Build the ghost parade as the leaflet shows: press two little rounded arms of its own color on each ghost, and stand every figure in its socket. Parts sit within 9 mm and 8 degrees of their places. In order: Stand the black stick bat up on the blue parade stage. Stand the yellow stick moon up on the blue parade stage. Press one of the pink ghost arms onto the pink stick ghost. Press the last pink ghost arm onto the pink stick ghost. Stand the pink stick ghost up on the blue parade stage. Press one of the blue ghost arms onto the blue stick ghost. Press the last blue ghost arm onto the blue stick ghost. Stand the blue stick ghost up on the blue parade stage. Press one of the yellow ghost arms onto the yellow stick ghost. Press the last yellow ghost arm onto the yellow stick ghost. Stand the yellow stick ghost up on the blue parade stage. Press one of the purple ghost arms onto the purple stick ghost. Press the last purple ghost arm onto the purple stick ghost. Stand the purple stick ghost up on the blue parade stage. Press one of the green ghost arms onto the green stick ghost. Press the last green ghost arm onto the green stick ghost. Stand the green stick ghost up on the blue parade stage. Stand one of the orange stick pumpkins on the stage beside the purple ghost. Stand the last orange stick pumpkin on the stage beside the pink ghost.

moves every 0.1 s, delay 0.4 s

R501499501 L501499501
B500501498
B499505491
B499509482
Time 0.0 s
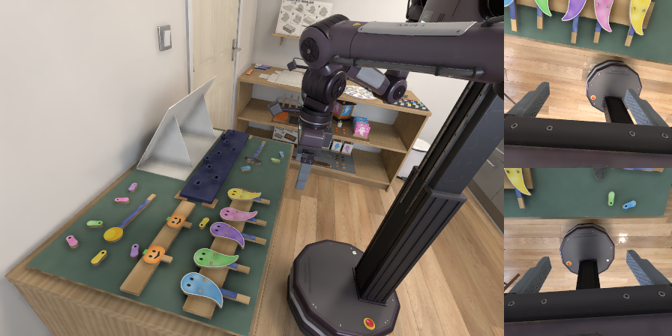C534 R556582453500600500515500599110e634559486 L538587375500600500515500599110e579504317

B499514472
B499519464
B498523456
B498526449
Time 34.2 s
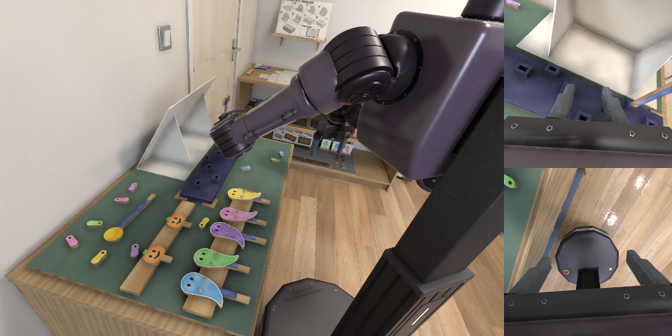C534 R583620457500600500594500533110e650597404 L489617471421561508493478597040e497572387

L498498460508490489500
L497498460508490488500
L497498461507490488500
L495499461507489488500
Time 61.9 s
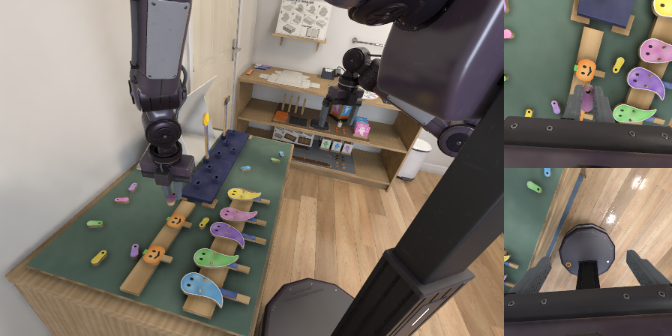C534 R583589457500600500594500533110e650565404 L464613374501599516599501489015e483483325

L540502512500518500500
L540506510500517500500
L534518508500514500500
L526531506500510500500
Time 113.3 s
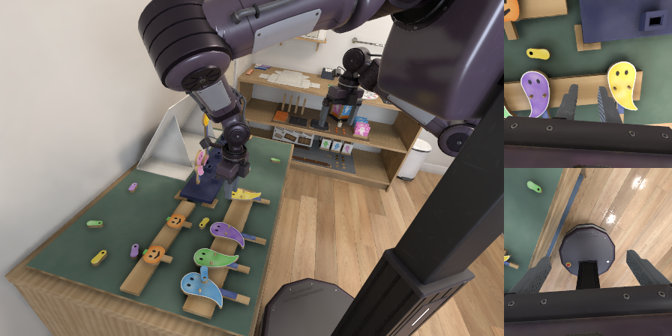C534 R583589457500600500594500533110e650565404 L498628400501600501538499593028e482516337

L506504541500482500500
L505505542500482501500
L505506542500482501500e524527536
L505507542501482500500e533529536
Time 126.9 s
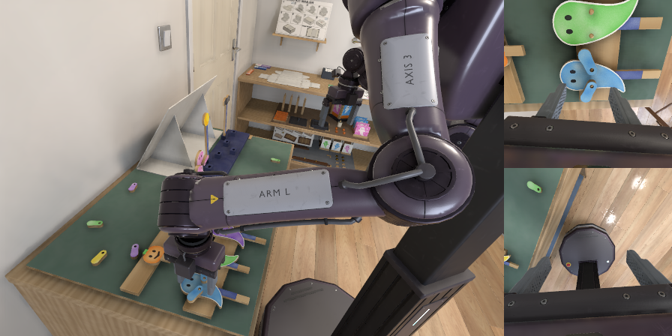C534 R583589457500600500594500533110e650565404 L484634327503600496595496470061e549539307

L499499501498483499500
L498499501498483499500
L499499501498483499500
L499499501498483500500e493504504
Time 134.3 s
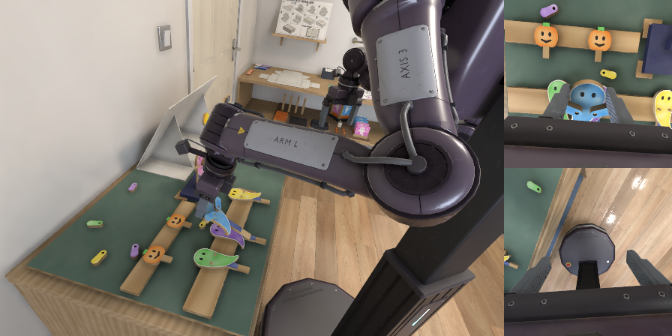C534 R583589457500600500594500533110e650565404 L482613369473596506524500597051e549536304

L505489523502500509500
L505491519502500508500
L505492517502500507500
L506492517502500507500
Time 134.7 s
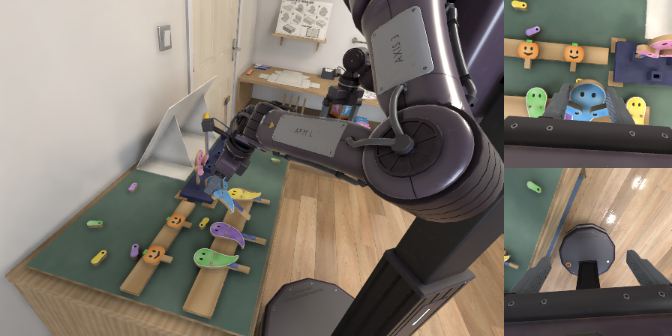C534 R583589457500600500594500533110e650565405 L485607383456589511523500597051e542527299

L505492515501499507500e439504545
L503494511500499505500e460511541
L504496508501499504500e477514534
L504496507501500504500e487516528
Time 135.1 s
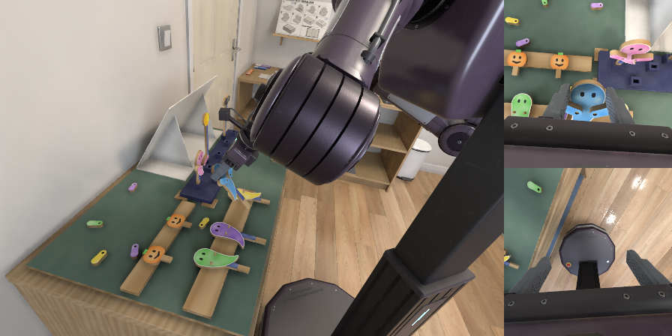C534 R583589457500600500594500533110e650565404 L487603392446583514524499597051e513522305

L510496516503502502500e520531507
L511497518503502501500e559547485
L501495503500499505500e582544477
L496494494498497506500e571530486
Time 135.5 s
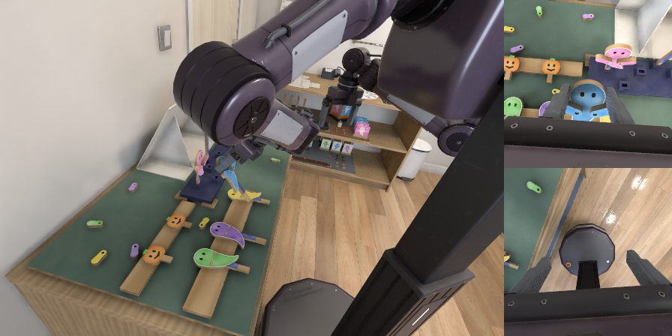C534 R583589458501600500594500533110e650565404 L489601398439578515524499597051e495526323

L498495498499498505500e548519498
L500497505500500505500e535516504
L501496515501500508500e536520514
L502492527503500512500e542526527
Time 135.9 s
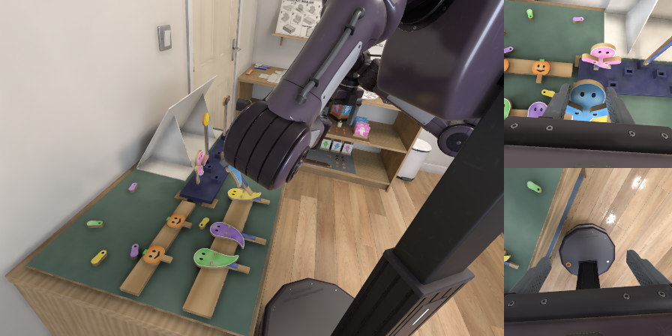C534 R583589457500600500594500533110e650565404 L491599403437575518525498597051e515542320

L502491534503500515500e542525533
L501491536503500517500e537519534
L500493536504500517500e533514534
L500496535504500516500e530511533
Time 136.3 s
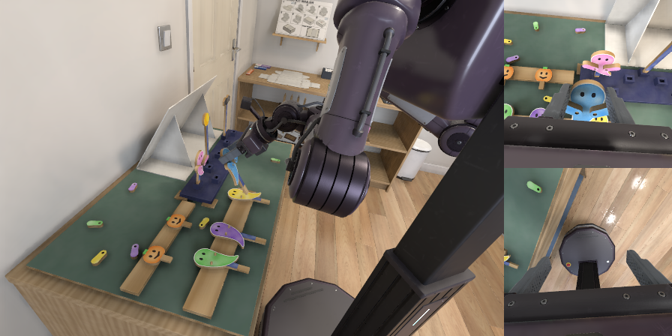C534 R583589457501600500594500533110e650565405 L490598406430569517524500597051e534550321

L499498534504500516500e526508534
L497499534504500516500e523506535
L488501530503501514500e515505532
L476502522502501510500e499505526
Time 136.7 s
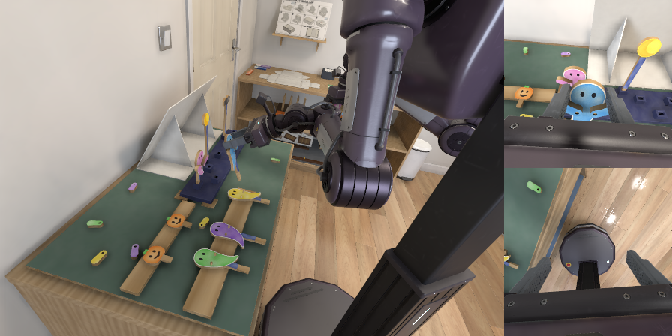C534 R583589458500600500594500533110e650565405 L491595422416550520523500597051e551559335

L468503514502500506500
L467505508501500504500
L475506504
L485506501
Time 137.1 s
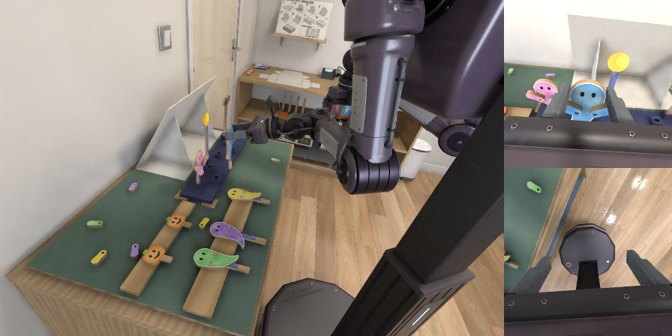C534 R583589458500600500594500533110e650565404 L489594437406528522523500597051e562562350

L494503500
L499500500
hold
hold
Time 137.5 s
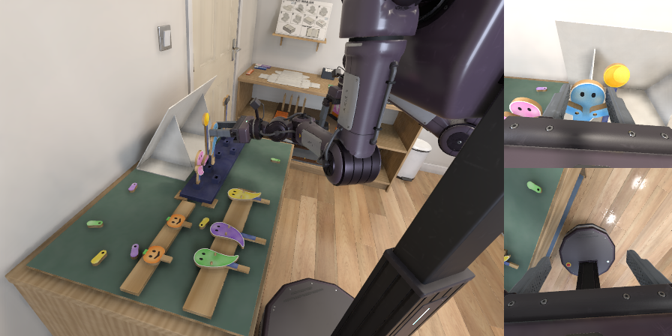C534 R583589458500600500594500533110e650565404 L476597442405521522523500597051e556564357

L501500499
hold
L500501498
L500502498501500501500
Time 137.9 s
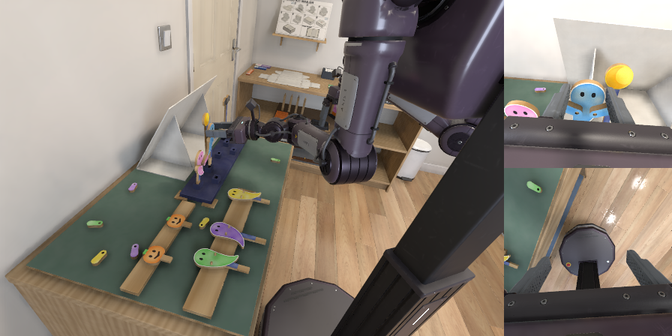C534 R583589457500600500594500533110e650565404 L474598443405521522523500597051e555564357

L500503498
L500503499
L500502499
L501502499
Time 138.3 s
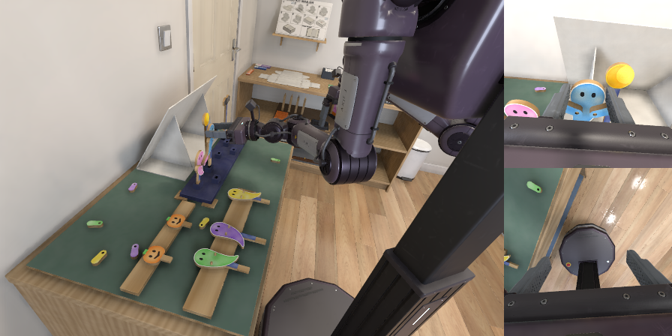C534 R583589458500600500594500533110e650565404 L474599442405521522523500597051e555564357

L501503499
L501504500
L500504499
L500504499
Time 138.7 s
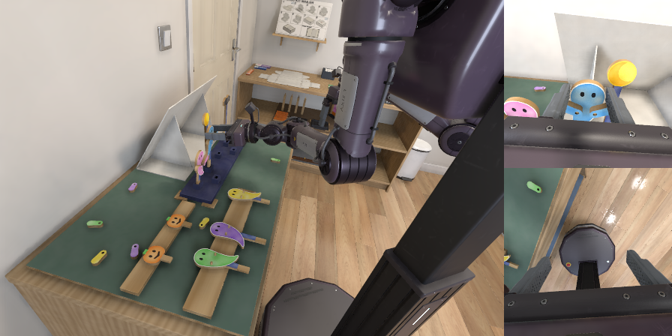C534 R583589458500600500594500533110e650565404 L474600442405520523523499597051e555564358

L501504499
L501504499
L500503499
L500503500
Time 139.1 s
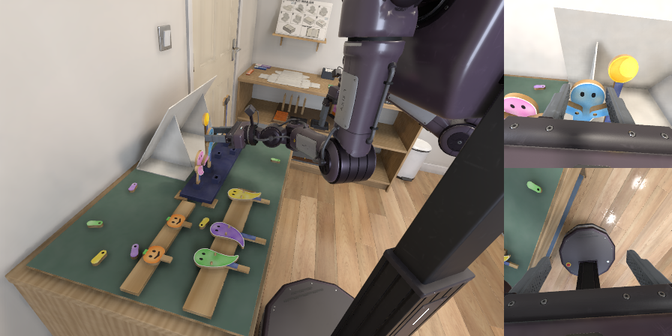C534 R583589458500600500594500533110e650565404 L474602442405520523523499597051e555564358

L501503499
L501502499
L501501499
L501502499
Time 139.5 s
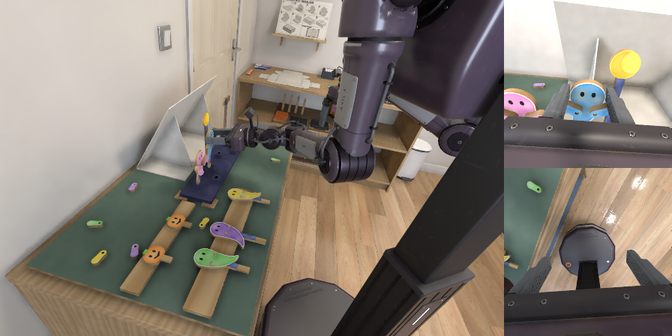C534 R583589458500600500594500533110e650565404 L474604442405520523523499597051e555564359

L500503499
L500504499
L501500499
hold
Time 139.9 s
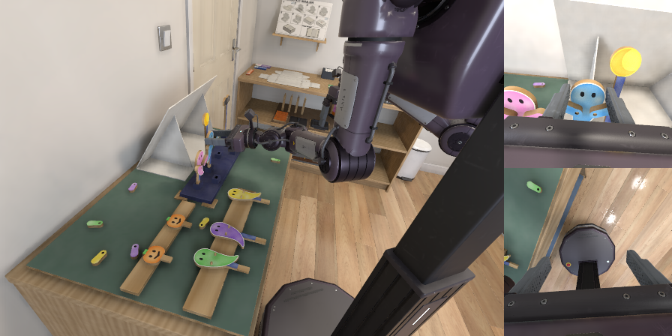C534 R583589457500600500594500533110e650565404 L474605442405520523523499597051e555564359

hold
hold
hold
hold
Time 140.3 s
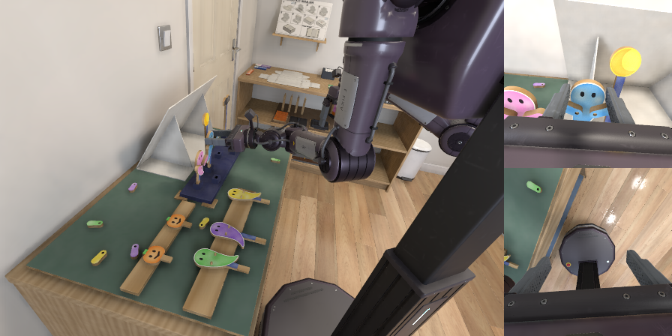C534 R583589458500600500594500533110e650565404 L474605442405520523523499597051e555564360

L500500499499500499517
hold
L501500499500500500500
L501500498
hold
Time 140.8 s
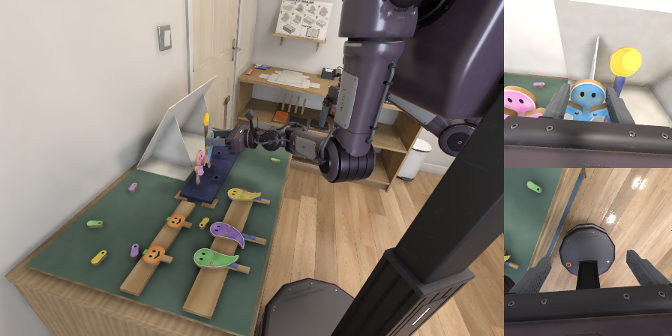C534 R583589457500600500594500533110e650565404 L474605442405520523523499597051e555564359

hold
hold
hold
hold
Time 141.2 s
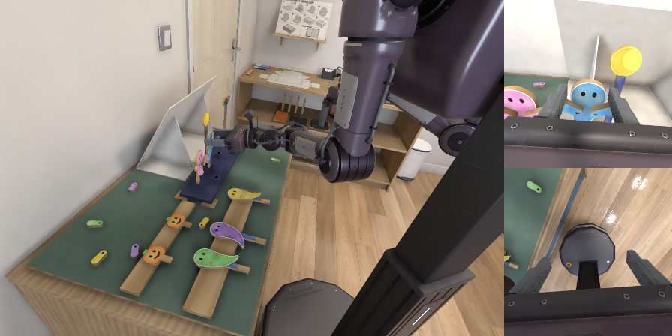C534 R583589457500600500594500533110e650565404 L474605442405520523523499597066e555564359

hold
L514495497
L526493494
L524495493499501500500
L516497493498502499500
L513500491496505498500
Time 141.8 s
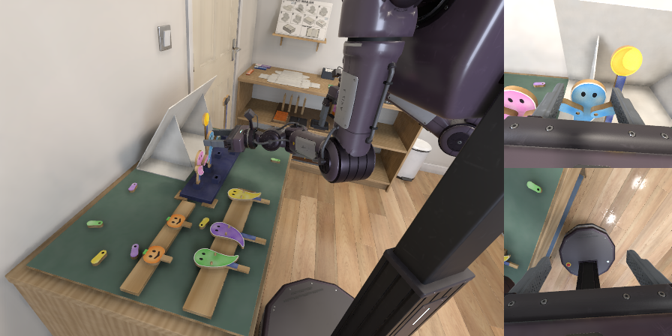C534 R583589457500600500594500533110e650565404 L474605442405520523523499597068e555564359

L513502488493508496460
L513503484491510495460
L511505482490511495460
L510506482489512494500
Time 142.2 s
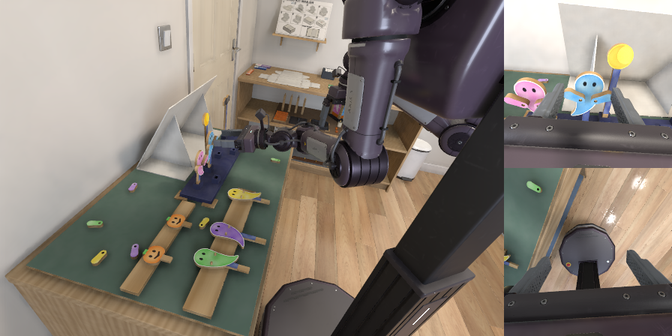C534 R584589457500600500594500533110e650565404 L483603439405521524525501597068e559563354

L508506483489512494500
L506506484489512494465
L504507484489512494500
L503508484489512494500
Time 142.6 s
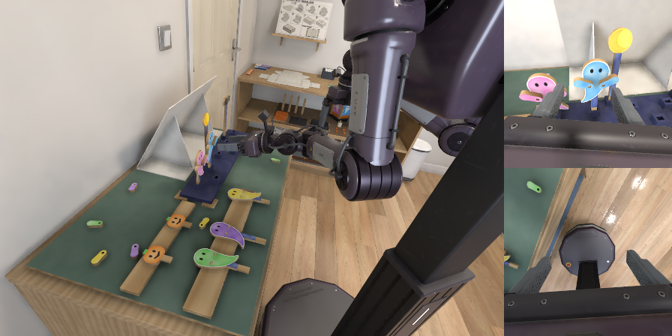C534 R583589457500600500594500533110e650565404 L488605433411531533538511592068e558560340

L503508483489512494500
L504507483489512494500
L503507483489512494500e475480476
L502508482490512494500
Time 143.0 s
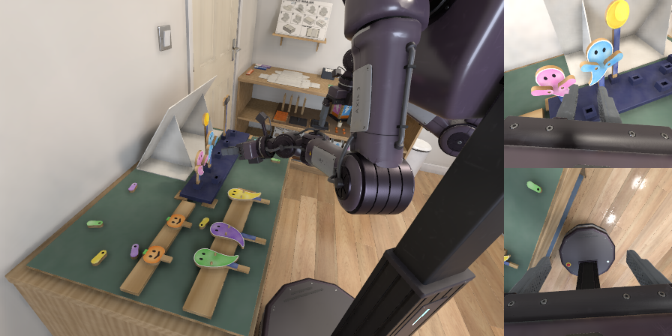C534 R583589457500600500594500533110e650565404 L490608425422545542556522580028e551554325

L501509482490512494500
L501509483489512494500
L501508483489512494500
L500508483489512494500
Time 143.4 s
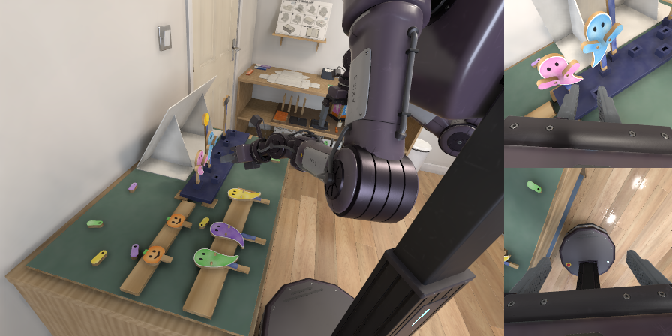C534 R583589457500600500594500533110e650565404 L491612418434559546572530563026e542546314

L499509482489512494500
L499509482489512494500
L499508482489512494500
L497508482489512494500
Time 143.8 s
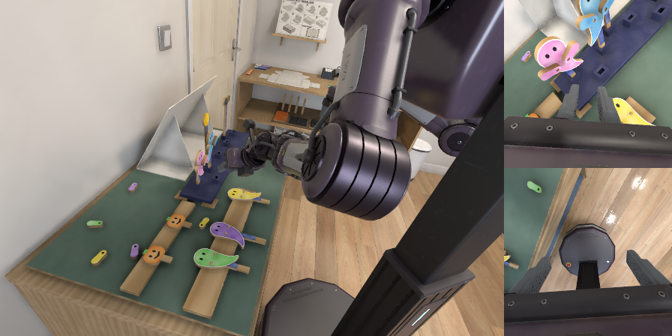C534 R583589457500600500594500533110e650565404 L490616411449572546584532544026e531536307

L497508481489512494500
L496509481489512494500
L495509481489512494500
L494509481489512494500
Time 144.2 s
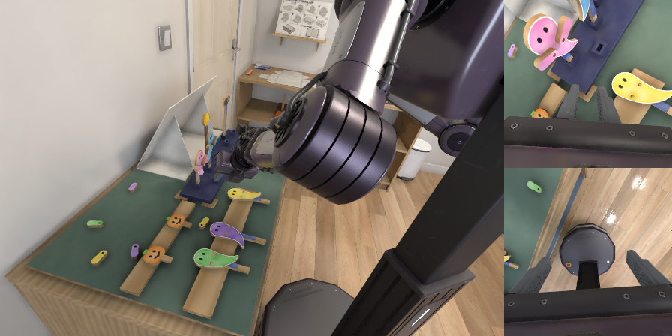C534 R583589457500600500594500533110e650565404 L489620403463583541593530522026e522528304

L495510481489512494500
L494511481489512494500
L493511482488512494500
L493512482488512494500
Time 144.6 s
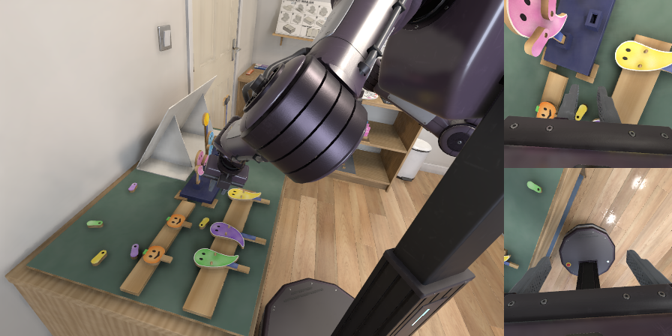C534 R583589457500600500594500533110e650565404 L486624395477592531597524499026e513523305

L493513481489511494500
L494514482490510494500
L495514485492509495500
L497512490494506497500
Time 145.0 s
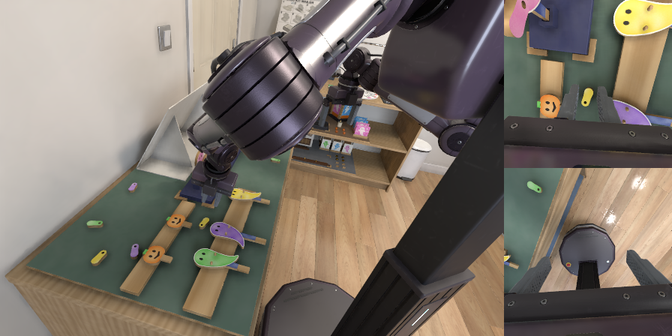C534 R583589457500600500594500533110e650565404 L483629387490598518596514478026e504521311

L499509494497504499500
L501505497
hold
hold
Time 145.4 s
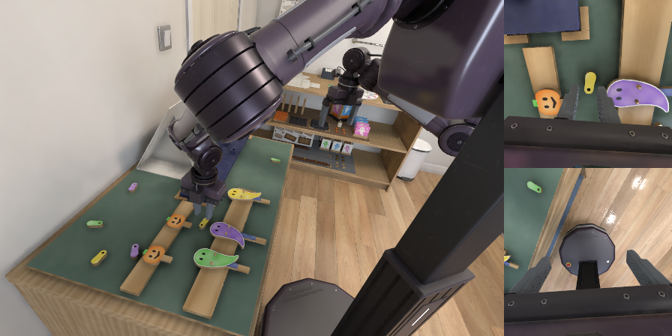C534 R583589457500600500594500533110e650565404 L479636380499600503592502462026e497522318

hold
L501501500
L501503500
L502506499499500500500
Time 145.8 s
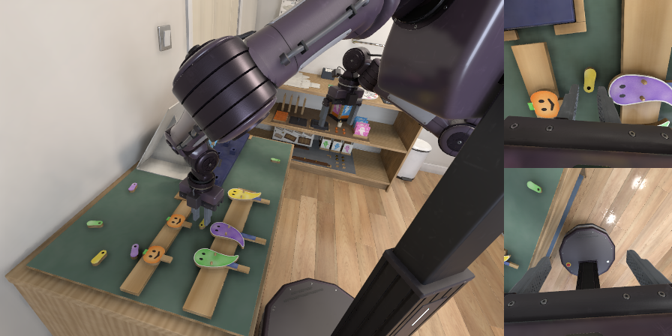C534 R583589457500600500594500533110e650565404 L479639378500600501591500458026e496523320

L502508499
L502508499
L502508499
L502505500
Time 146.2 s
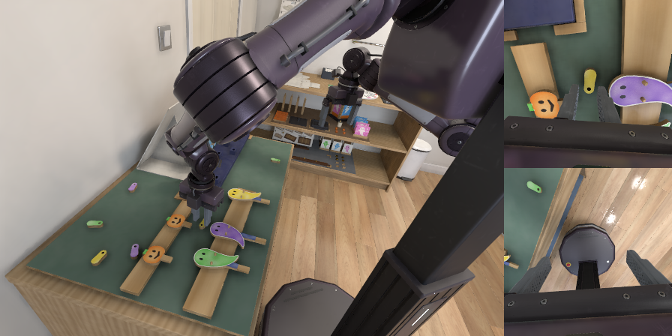C534 R583589457500600500594500533110e650565404 L478639379500600501591500459026e496524321

L501503500
hold
hold
hold
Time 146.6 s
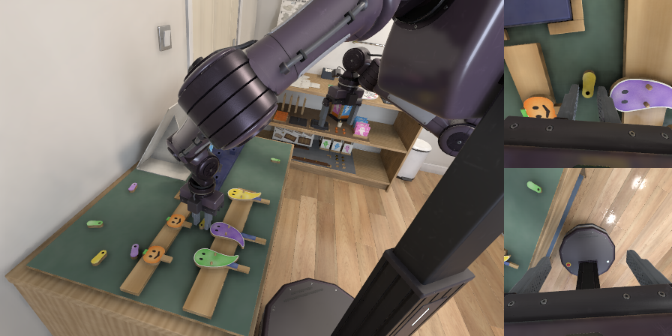C534 R583589457500600500594500533110e650565404 L479643378500600500591499459026e497527322

L502499500500499500474
hold
hold
hold
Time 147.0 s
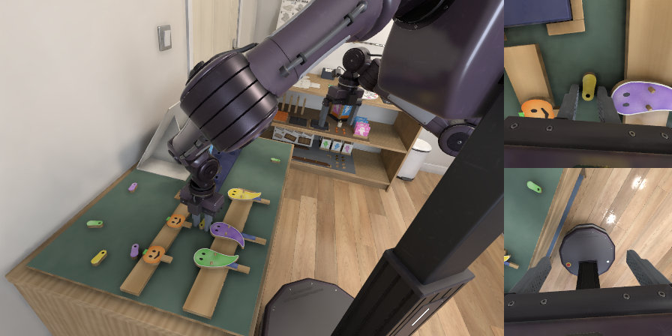C534 R583589457500600500594500533110e650565404 L479645378500600500591500459026e497528322

hold
L501499499
hold
hold
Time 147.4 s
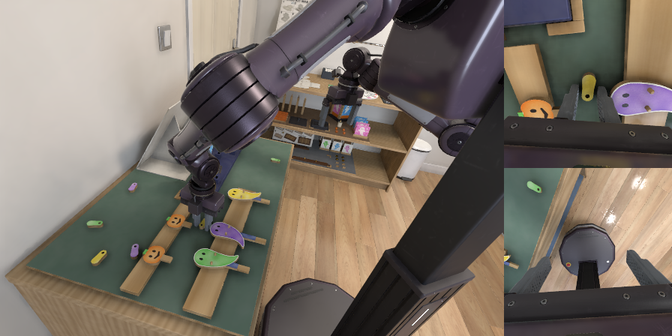C534 R583589457500600500594500533110e650565404 L479645378500600500591499459021e497528322

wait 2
L500488500
L500479500
L503481501
L508487504500498500500
L516489511500494500500
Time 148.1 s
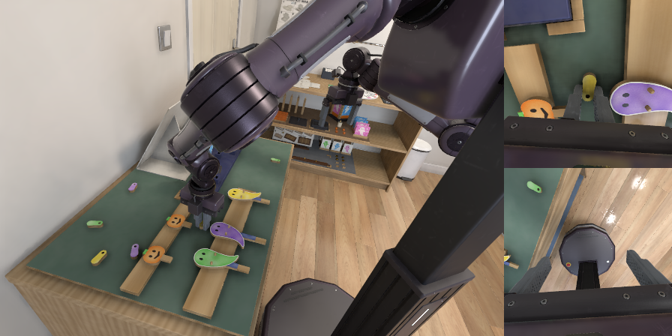C534 R583589457500600500594500533110e650565404 L479644378500600500591499459015e497528322

L526489520500490500500
L533490529500486500500
L536491534500484500500
L533494536500483500500
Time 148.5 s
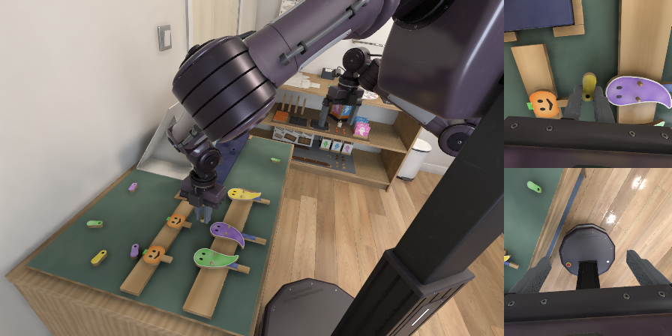C534 R583589457500600500594500533110e650565404 L480637379500600500592500460015e496523320

L528497536500483500500
L524499537500482500500
L519501536500483500500
L513503533500485500500
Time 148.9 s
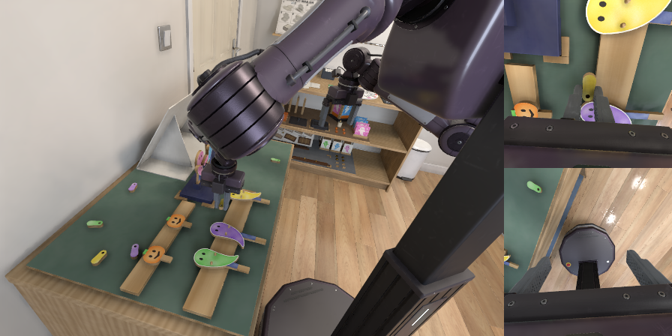C534 R583589457500600500594500533110e650565404 L494633391500600500598500479015e500531322

L508505528500487500500
L505507518500491500500
L503507509500495500500
L502504503
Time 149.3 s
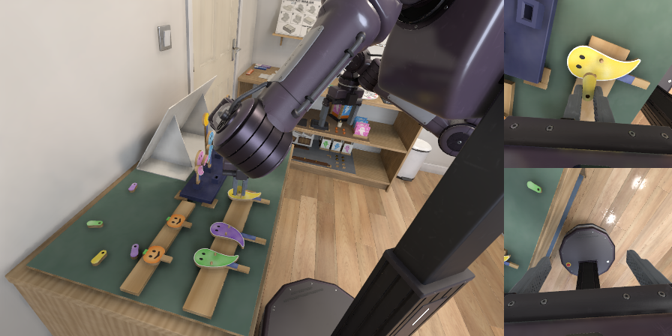C534 R583589457500600500594500533110e650565404 L504633406500600500600500506015e506545333

hold
hold
hold
L501500500
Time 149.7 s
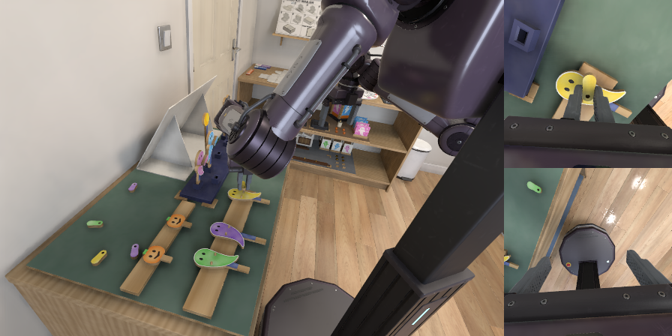C534 R583589458500600500594500533110e650565404 L507636415501600499598499520015e510551341

L502501500501499501500
L502501500
L502501499
L501501499
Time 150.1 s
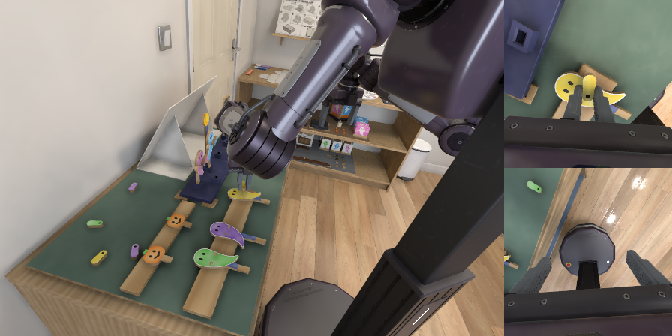C534 R583589457500600500594500533110e650565404 L507636416501600500598500520015e510551341

L501501499
L501501499
L502501499
L502501499
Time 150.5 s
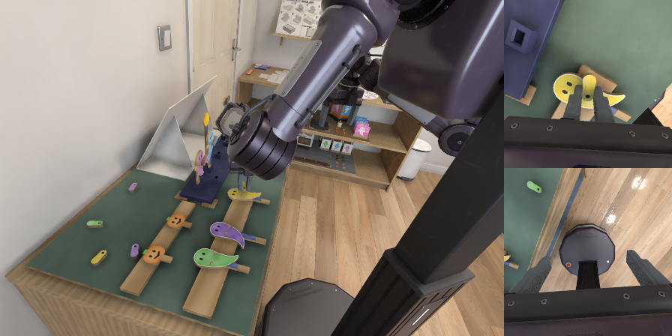C534 R583589457500600500594500533110e650565404 L507637416500600500598500521015e510551340

L501501499
L501501499
L501501499
L501501500
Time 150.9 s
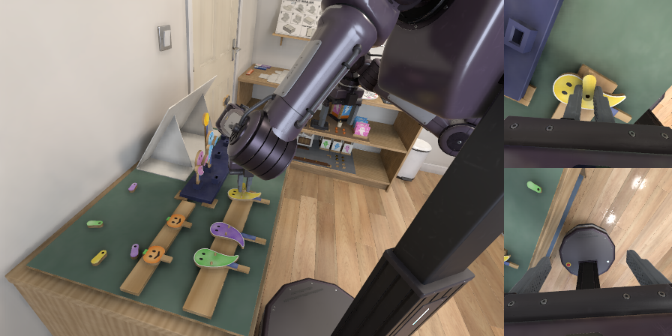C534 R583589457500600500594500533110e650565404 L507638416500600500598500521015e510551340

L501501500
L502501500
L502501500
L501502500
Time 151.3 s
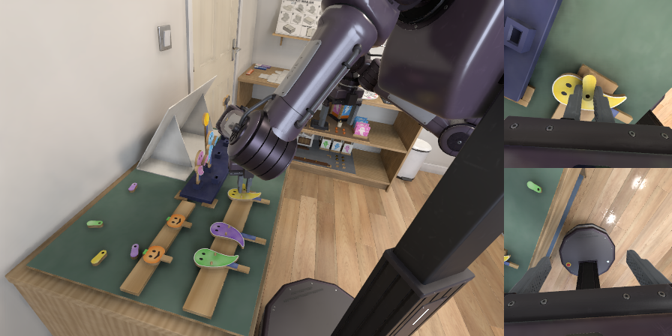C534 R583589457500600500594500533110e650565404 L507639415500600500598500521015e510551340

hold
L501502500
L501503499
L501499500
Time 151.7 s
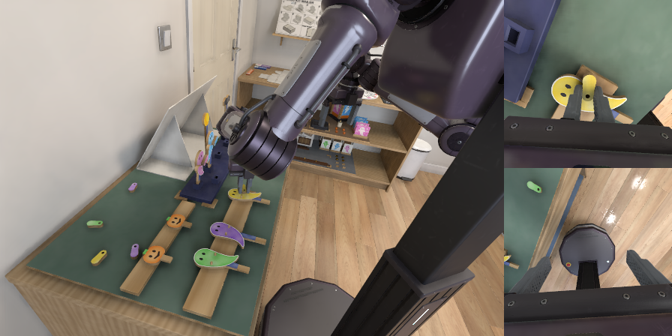C534 R583589457500600500594500533110e650565404 L508639416500600500598500521015e510551340

hold
hold
hold
hold
hold
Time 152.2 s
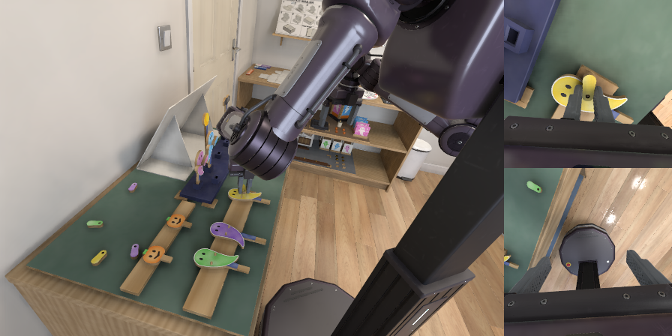C534 R583589457500600500594500533110e650565404 L508640416500600500598500521015e510551341

L501500499500500500515
L501500499500500500511
hold
hold
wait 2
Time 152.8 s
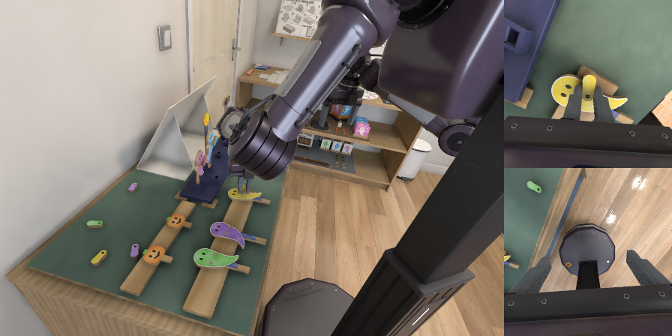C534 R583589457500600500594500533110e650565404 L508640416500600500598500521015e510551341

hold
hold
L501492500
L501486499
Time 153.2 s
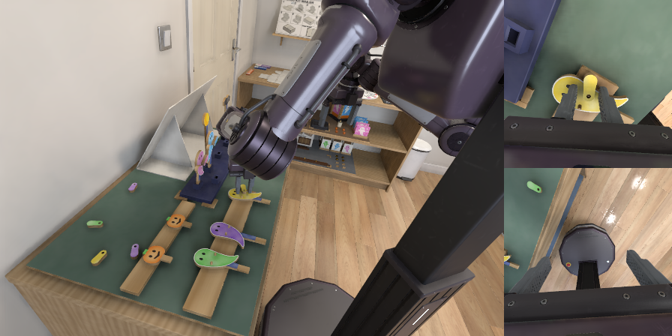C534 R583589457500600500594500533110e650565404 L507640416500600500598500521026e510551341

L499486497
L497488493500501500500
L491486485500503500500
L484484475500505500504
